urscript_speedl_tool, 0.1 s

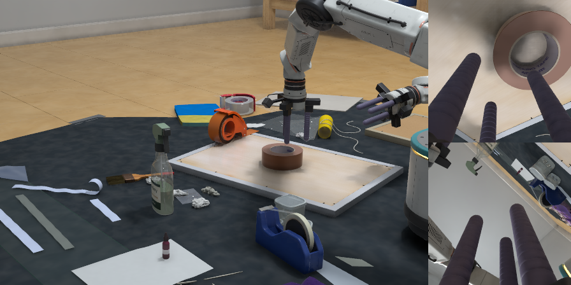R 444 525 1852, -86 17 -48, 15 99 8, 40. L 242 624 1939, 0 100 0, -46 0 89, 66. Camera 753, 0 31 95, 100 1 0

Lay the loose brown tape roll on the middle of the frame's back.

speedl(in_tool([0.000, 0.000, 0.000, 0.00, 0.00, 0.00]), a=5) # right
rq_move(167) # right
speedl(in_tool([-0.002, 0.002, -0.093, 0.00, 0.00, 0.00]), a=5) # left
rq_move(109) # left
